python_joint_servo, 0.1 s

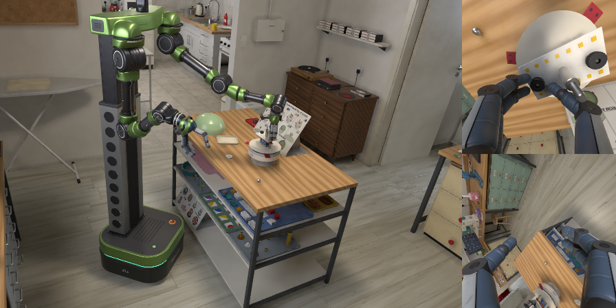R joints 27 -11 141 26 -55 154, 504 -362 325, 62 -12 -78, -78 -1 -62, 72, tips 0 -45 145, 12 44 147, -12 44 147. L joints -3 56 33 -34 -102 -71, 735 236 185, 2 -6 -100, -33 94 -6, 27, tips 0 23 145, 12 -21 146, -12 -21 146. Torso joints 717. Base. Camera 1010 -1755 1093, -22 86 -47, 95 29 9
right.servo_j([0.466, -0.184, 2.455, 0.456, -0.960, 2.693])
right.gripper.move(0.072)
right.move_thumb(0.000, -0.045, 0.145)
right.move_index(0.012, 0.044, 0.147)
right.move_middle(-0.012, 0.044, 0.147)
left.servo_j([-0.056, 0.975, 0.572, -0.592, -1.781, -1.235])
left.gripper.move(0.027)
left.move_thumb(0.000, 0.023, 0.145)
left.move_index(0.012, -0.021, 0.146)
left.move_middle(-0.012, -0.021, 0.146)
torso.move(0.717)
base.move(0.000, 0.000, 0.000)

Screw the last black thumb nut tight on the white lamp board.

right.gripper.move(0.073)
right.move_middle(-0.012, 0.045, 0.147)
left.servo_j([-0.056, 0.977, 0.568, -0.591, -1.779, -1.236])
left.gripper.move(0.026)
left.move_thumb(0.000, 0.021, 0.145)
left.move_index(0.012, -0.019, 0.146)
left.move_middle(-0.012, -0.020, 0.146)
